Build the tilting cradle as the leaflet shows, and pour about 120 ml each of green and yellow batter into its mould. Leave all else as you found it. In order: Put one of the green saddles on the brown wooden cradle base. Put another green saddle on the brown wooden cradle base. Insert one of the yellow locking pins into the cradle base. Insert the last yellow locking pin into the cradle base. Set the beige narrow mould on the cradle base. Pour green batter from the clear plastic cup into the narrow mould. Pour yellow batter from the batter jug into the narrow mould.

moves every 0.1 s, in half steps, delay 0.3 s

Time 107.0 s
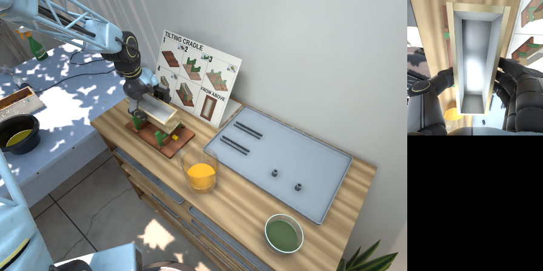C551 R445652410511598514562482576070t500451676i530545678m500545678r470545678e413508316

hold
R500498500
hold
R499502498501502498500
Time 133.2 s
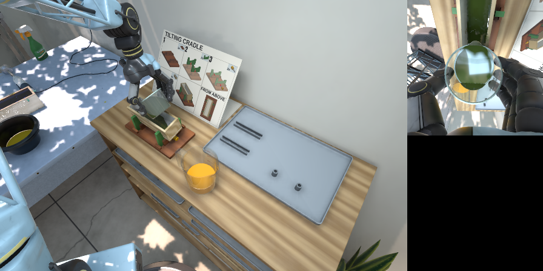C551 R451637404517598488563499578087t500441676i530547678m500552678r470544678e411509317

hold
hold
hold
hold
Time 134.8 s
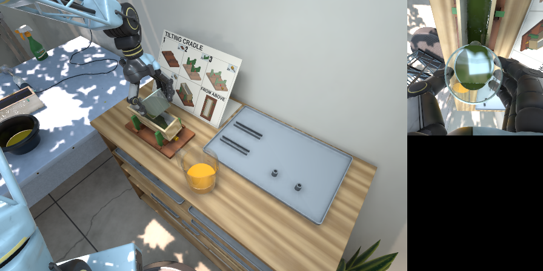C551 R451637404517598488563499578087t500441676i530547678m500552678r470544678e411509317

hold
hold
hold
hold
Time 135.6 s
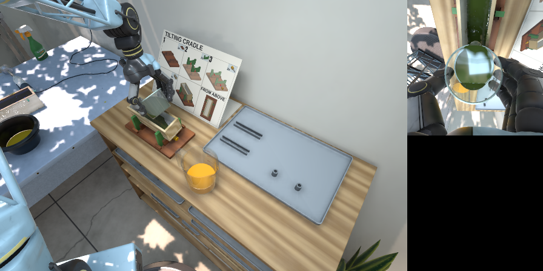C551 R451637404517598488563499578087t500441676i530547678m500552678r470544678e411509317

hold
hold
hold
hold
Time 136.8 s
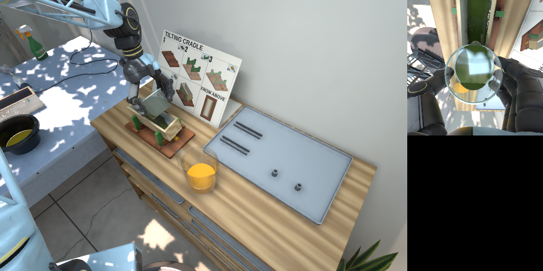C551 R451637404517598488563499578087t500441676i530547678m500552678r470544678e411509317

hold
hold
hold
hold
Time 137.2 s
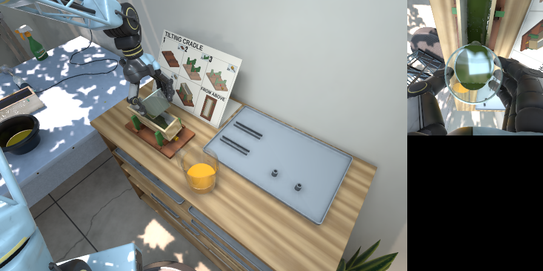C551 R451637404517598488563499578087t500441676i530547678m500552678r470544678e411509317

hold
hold
hold
hold
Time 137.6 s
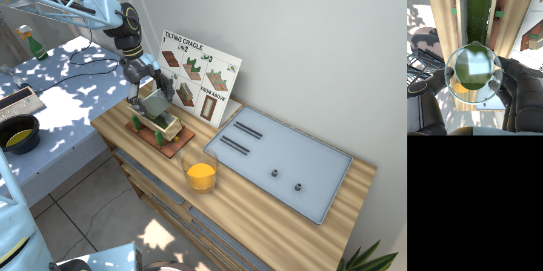C551 R451637404517598488563499578087t500441676i530547678m500552678r470544678e411509317

hold
hold
hold
hold
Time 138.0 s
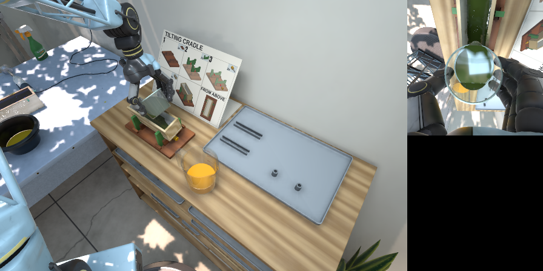C551 R451637404517598488563499578087t500441676i530547678m500552678r470544678e411509317

hold
hold
hold
hold
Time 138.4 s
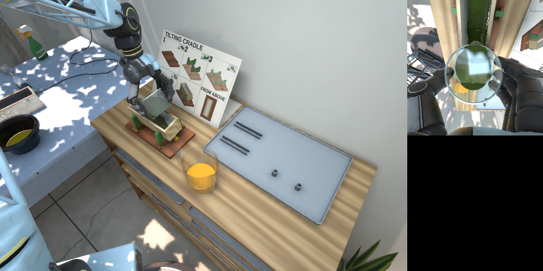C551 R451637404517598488563499578087t500441676i530547678m500552678r470544678e411509317

hold
hold
hold
hold
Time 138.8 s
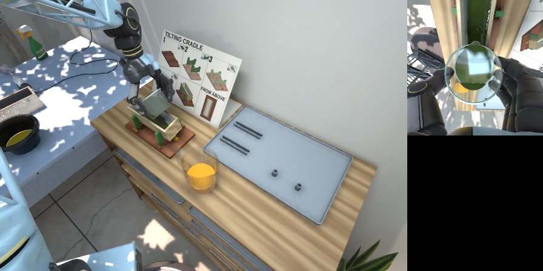C551 R451637404517598488563499578087t500441676i530547678m500552678r470544678e411509317

hold
hold
hold
hold
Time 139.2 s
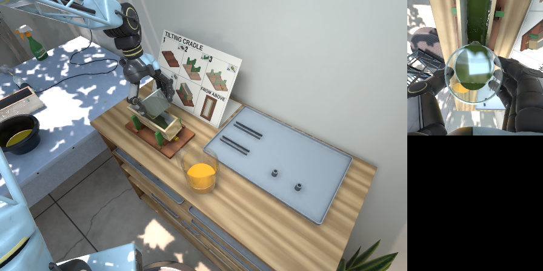C551 R451637404517598488563499578087t500441676i530547678m500552678r470544678e411509317

hold
hold
hold
hold
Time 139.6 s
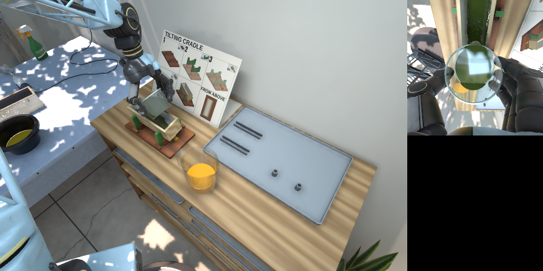C551 R451637404517598488563499578087t500441676i530547678m500552678r470544678e411509317

hold
hold
R500498500498500499500
R500498500499500498500
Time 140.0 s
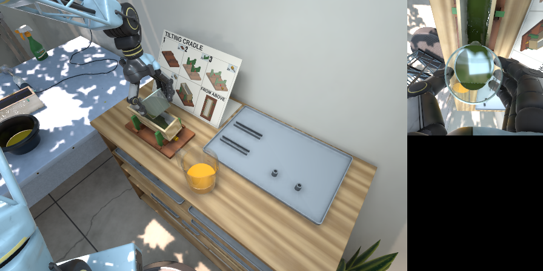C551 R451637404517598488563499578087t500441676i530547678m500552678r470544678e411509317

R499500502497500497500
R498500501497500497500
R498500501497500497500
R498498499497500495500
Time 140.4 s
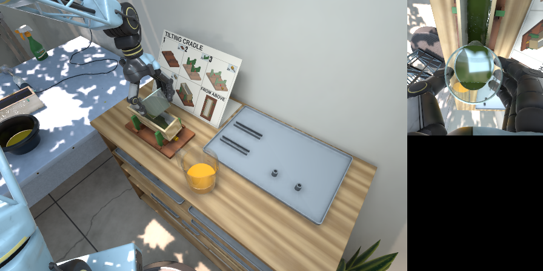C551 R451637404518598487563499578087t500441676i530547678m500552678r470544678e410510318

R498498499
R498500501497500497500
R500500500497500497500
R499500502497500497500
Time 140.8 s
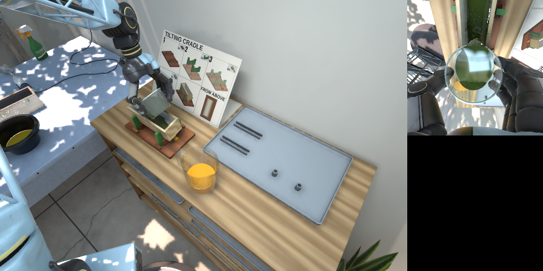C551 R451637404520597485563499578087t500441676i530547678m500552678r470544678e408511319

R498498499499500498500
R500500500499500498500
R500500500
hold
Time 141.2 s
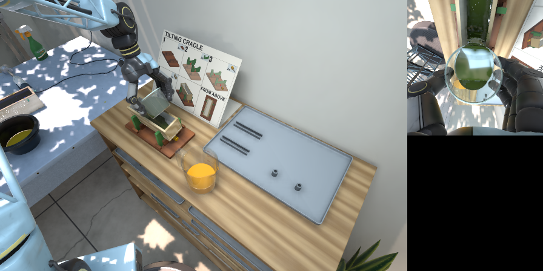C551 R450637404522596483563499578087t500441676i530547678m500552678r470544678e407512320

hold
hold
R500498500
hold
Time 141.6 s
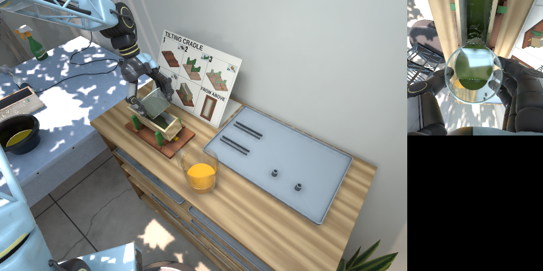C551 R450637404523596482563499578087t500441676i530547678m500552678r470544678e407512320

hold
hold
hold
hold
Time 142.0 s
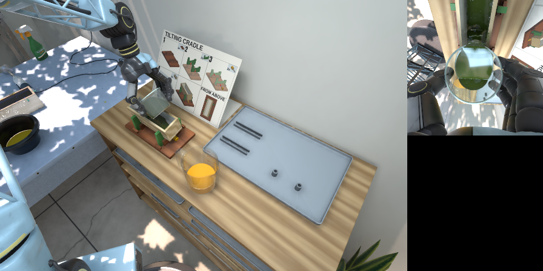C551 R450637404523596482563499578087t500441676i530547678m500552678r470544678e407512320

hold
hold
hold
hold
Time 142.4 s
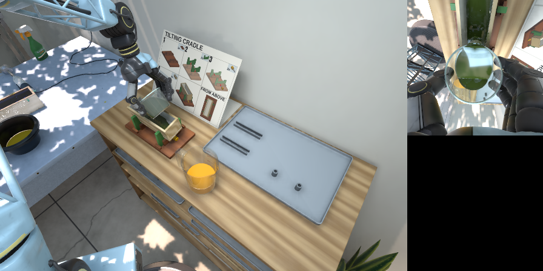C551 R450637404523596483563499578087t500441676i530547678m500552678r470544678e407512320

hold
hold
hold
hold
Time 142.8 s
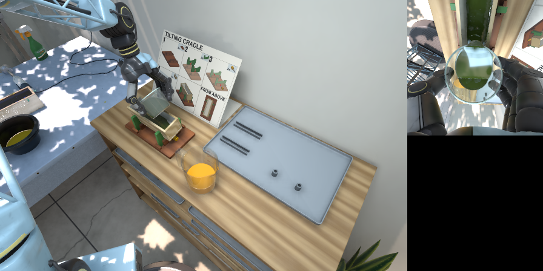C551 R450637404523596483563499578087t500441676i530547678m500552678r470544678e407512320

hold
hold
hold
hold
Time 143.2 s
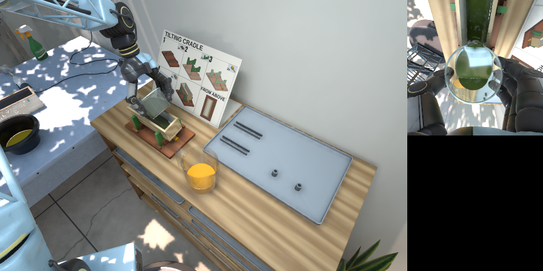C551 R450637404523596483563499578087t500441676i530547678m500552678r470544678e407512320

hold
hold
hold
hold
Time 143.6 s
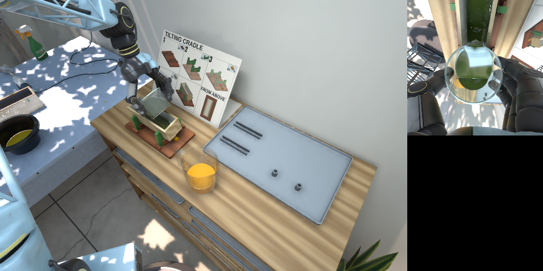C551 R450637404523596483563499578087t500441676i530547678m500552678r470544678e407512320

hold
hold
hold
hold
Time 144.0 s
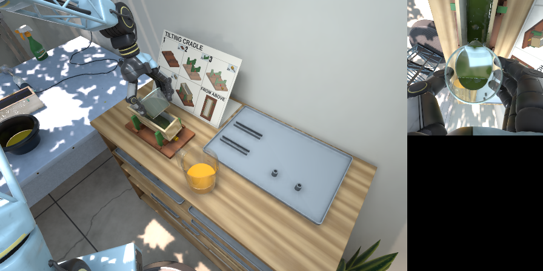C551 R450637404523596483563499578087t500441676i530547678m500552678r470544678e407512320

hold
hold
hold
hold
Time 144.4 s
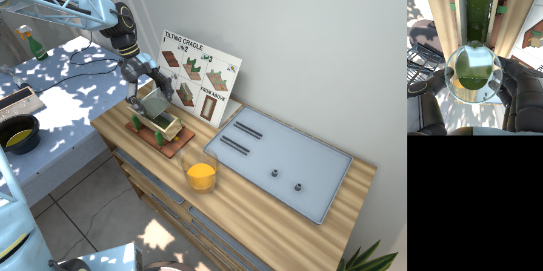C551 R450637404523596482563499578087t500441676i530547678m500552678r470544678e407512320

hold
hold
hold
hold
